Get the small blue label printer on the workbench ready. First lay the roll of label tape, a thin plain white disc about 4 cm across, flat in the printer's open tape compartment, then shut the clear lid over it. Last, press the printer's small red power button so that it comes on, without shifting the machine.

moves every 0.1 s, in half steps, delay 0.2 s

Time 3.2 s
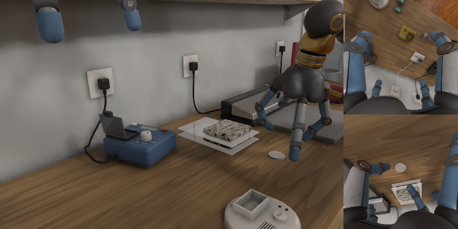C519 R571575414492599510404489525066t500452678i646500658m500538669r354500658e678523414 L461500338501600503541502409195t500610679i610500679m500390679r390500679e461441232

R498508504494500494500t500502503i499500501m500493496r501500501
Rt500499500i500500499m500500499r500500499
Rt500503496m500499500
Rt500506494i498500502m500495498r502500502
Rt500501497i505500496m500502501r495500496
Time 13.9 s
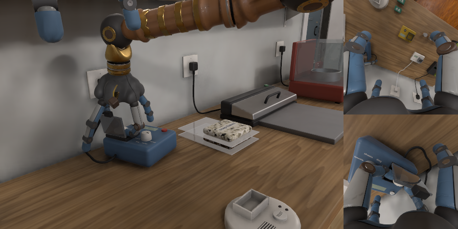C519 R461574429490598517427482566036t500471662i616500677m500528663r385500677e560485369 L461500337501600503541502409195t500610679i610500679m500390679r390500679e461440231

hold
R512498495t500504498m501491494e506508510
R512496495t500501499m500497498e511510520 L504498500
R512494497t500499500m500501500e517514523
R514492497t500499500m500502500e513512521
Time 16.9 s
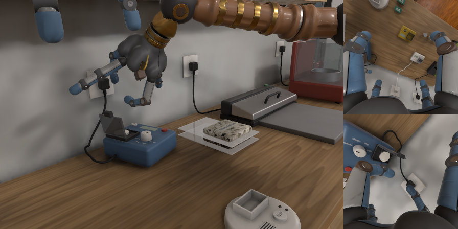C519 R463544428441574533448434555051t500465665i646500658m500535665r354500658e608505412 L461500338501600503541502409195t500610679i610500679m500390679r390500679e461441231

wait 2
Rt500504502i494500505m500499503r506500505
Rt500519506i470502521m499500512r530501521
Rt500540505i425504533m499502520r575503533
Rt500555495i410505528m499496519r590503528
Rt500546488i419504514r581503514
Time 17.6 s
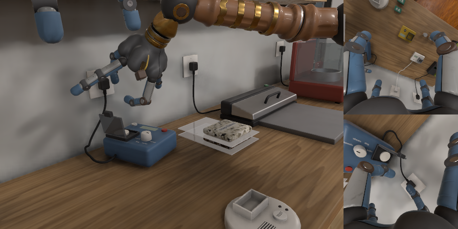C519 R463544428441574533448434555046t500470668i639500664m500536669r361500664e609505412 L461500337501600503541502409195t500610679i610500679m500390679r390500679e461441231

Rt500526488m500493504
Rt500508495m500494500
Rt500502499i485500497r514500497
Rt500494505i486498488m500493490r521498486
Rt500488509i489496468m500494470r511497467
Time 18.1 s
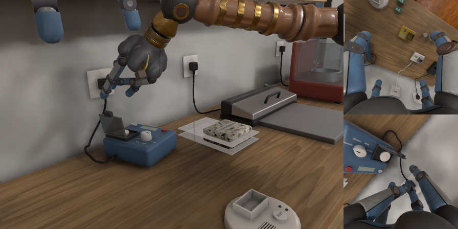C519 R463544428441574533448434555000t500526662i540505691m499533689r460504691e609505412 L461500337501600503541502409195t500610679i610500679m500390679r390500679e461441231

Rt500477515i501495449m500501450r502497450
Rt500480513i507496457m501504455r487498456
Rt500480514i510498472m501494464
Rt500490505i505500489m500503489
Rt500494503i505500496m500503496r496500497
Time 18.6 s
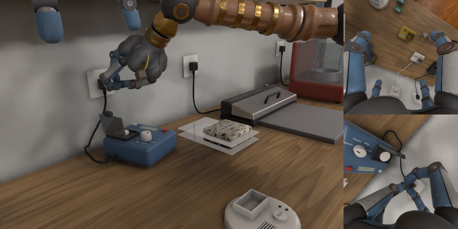C519 R463544428441574533448434555004t500508675i528500639m500531641r472500638e609505412 L461500337501600503541502409195t500610679i610500679m500390679r390500679e461441231

Rm500503496
R498500492500498500500
R491502480502498502500
R480508461506496504500
R469514439510492504500e467504479
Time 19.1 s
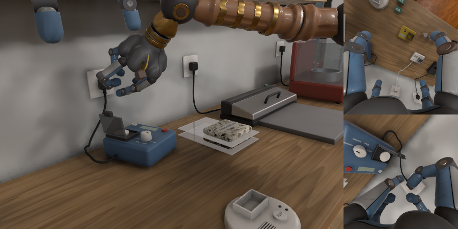C519 R463544427441574532448435554014t500500678i534500632m500534633r466500632e608505412 L461500337501600503541502409195t500610679i610500679m500390679r390500679e461441231

R467522437510492504500
R474532449508494504500
R489538474
R504534500502498502500
R517518521
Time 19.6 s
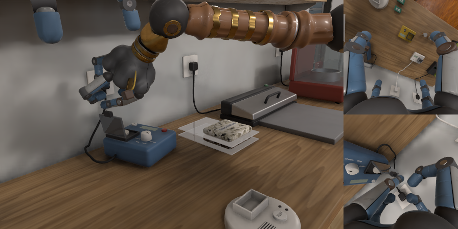C519 R454551413437570534446429546014t500500679i534500632m500534632r466500632e602510406 L461500337501600503541502409195t500610679i610500679m500390679r390500679e461441231

R525504533e519498513
R528496539500500500500
R528496541
R528502539
R528508541
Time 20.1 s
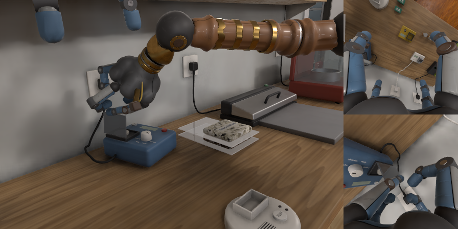C519 R459554420437569535446429545014t500500679i534500632m500534632r466500632e608511409 L462500338501600503541502409195t500610679i610500679m500390679r390500679e461441231

R526514539
R526518537e518504507
R521522529e514504505
R519520525
R515522519
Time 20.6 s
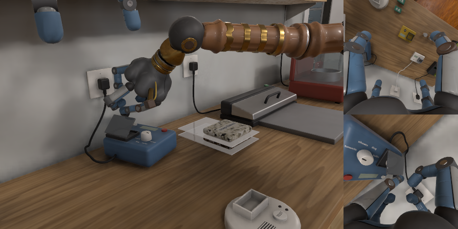C519 R465558431437570535446429545014t500500679i534500632m500534632r466500632e615513412 L461500338501600503541502409195t500610679i610500679m500390679r390500679e461441231

R513520515
R510520510
R510520508
R508520508
R506518508
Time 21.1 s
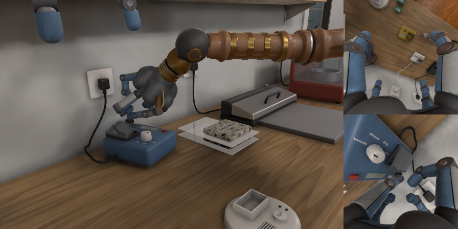C519 R468565435437570535446429545014t500500679i534500632m500534632r466500632e618516411 L461500337501600503541502409195t500610679i610500679m500390679r390500679e461441231

R506514504
R504510502
R504504500
hold
Rt500496502
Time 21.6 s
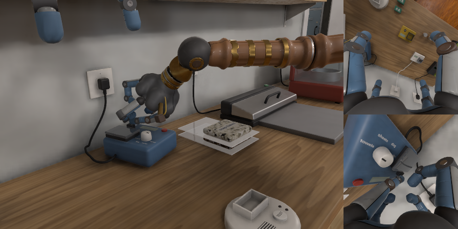C519 R469569437437569535446429545012t500502678i534500632m500534632r466500632e618518411 L461500337501600503541502409195t500610679i610500679m500390679r390500679e461441231

hold
Rt500495503
R502496498
R504488498t500494503e492488504
R512478497
R524472499t500496502
R542476496t500501499
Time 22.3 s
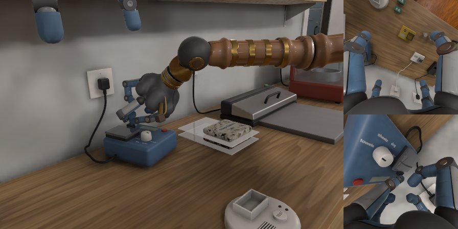C519 R469568436437570535446429545016t500499680i534500632m500534632r466500632e619517412 L461500338501600503541502409195t500610679i610500679m500390679r390500679e461441231

R564488493t500503499
R576500491e563518511
R578506491t500502499e564518509
R568512493
R552518494
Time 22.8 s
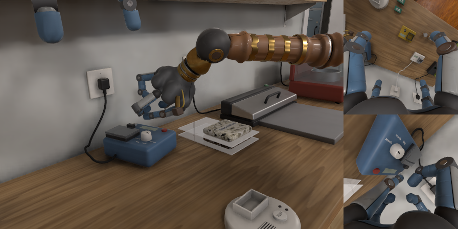C519 R484564434437569535447429545015t500499679i534500632m500534632r466500632e635521415 L462500337501600503541502409195t500610679i610500679m500390679r390500679e461441231

R532520495
R514518497
R504512500
hold
hold
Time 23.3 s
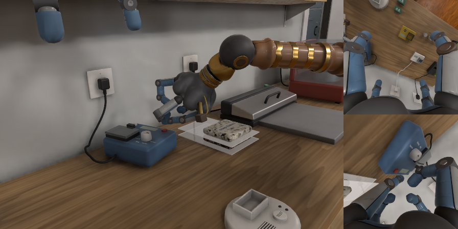C519 R493569433437569535447429545014t500500678i534500632m500534632r466500632e642525413 L461500338501600503541502409195t500610679i610500679m500390679r390500679e461441231

hold
R504504498
R504510498
R504514500
R502514500
R502512500
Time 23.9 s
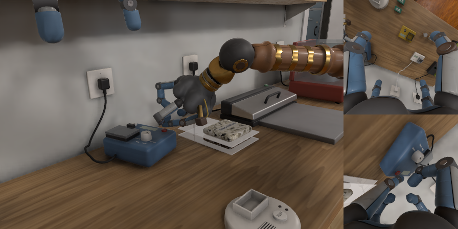C519 R493571433437570535446429545014t500500679i534500632m500534632r466500632e642527413 L461500338501600503541502409195t500610679i610500679m500390679r390500679e461441231

R502508500e494498500
R504504500t500499501e494496502
Rt500498501
Rt500497502
Rt500496502
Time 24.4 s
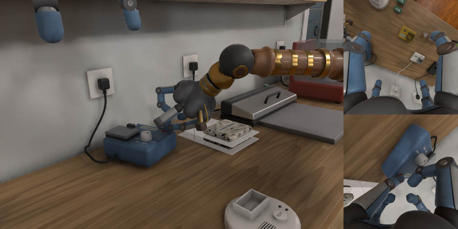C519 R493574433437570535446429545012t500502677i534500632m500534632r466500632e642527412 L461500337501600503541502409195t500610679i610500679m500390679r390500679e461441231

hold
R502490498t500496502
R504478498t500495502
R510460494t500496502
R520442489t500499500e507478514
R537428476t500502499e521476517
R551424468e531480517
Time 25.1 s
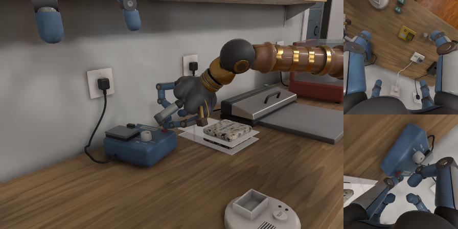C519 R494569433437570535446429545017t500498680i534500632m500534632r466500632e643526413 L461500338501600503541502409195t500610679i610500679m500390679r390500679e461441231

R556424464e533482515
R557430466t500501500e529480515
R543448472e518484511
R525468483e510488508
R512484491
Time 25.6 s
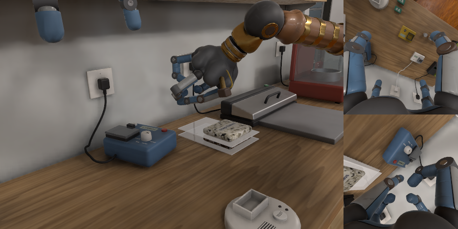C519 R508548423437569535447428545015t500500679i534500632m500534632r466500632e653520418 L462500337501600503541502409195t500610679i610500679m500390679r390500679e461441231

R506494498
hold
hold
Rt500499500m500500501
Rt500484506i504500513m500505513r495500513
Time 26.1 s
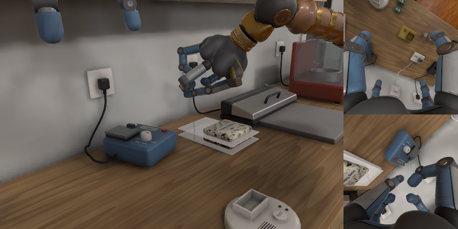C519 R510545422437570535446429545014t500500679i534500632m500534632r466500632e654519418 L461500338501600503541502409195t500610679i610500679m500390679r390500679e461441231

Rt500448513i524500537m500524537r476500537
Rt500420508i556500546m500556546r444500546
Rt500412495i569500532m500569532r431500532
hold
Rt500471491
Rt500488495i509500498m500509498r492500498
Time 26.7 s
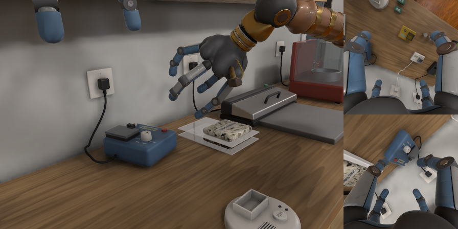C519 R510545422437570535446429545164t500411687i594500681m500594681r406500681e654519418 L461500338501600503541502409195t500610679i610500679m500390679r390500679e461441231

Rm500503499r497500499
hold
hold
hold
hold
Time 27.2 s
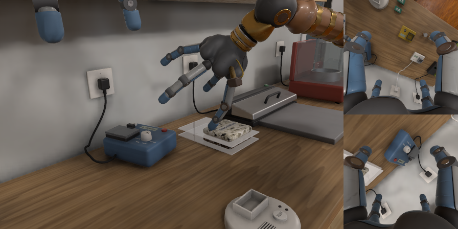C519 R510545422437570535446429545195t500391679i610500679m500609679r391500679e654519418 L461500338501600503541502409195t500610679i610500679m500390679r390500679e461441231

hold
hold
hold
hold
hold
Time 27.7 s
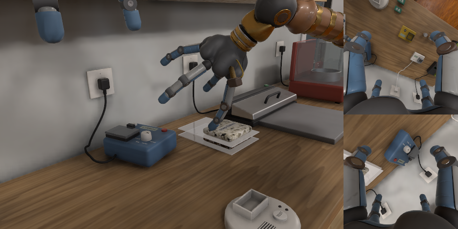C519 R510545422437570535446429545195t500390679i610500679m500609679r391500679e654519418 L461500338501600503541502409195t500610679i610500679m500390679r390500679e461441231

hold
hold
hold
hold
hold
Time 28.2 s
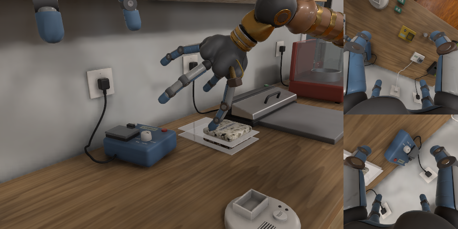C519 R510545422437570535446429545195t500390679i610500679m500609679r391500679e654519418 L461500338501600503541502409195t500610679i610500679m500390679r390500679e461441231

done
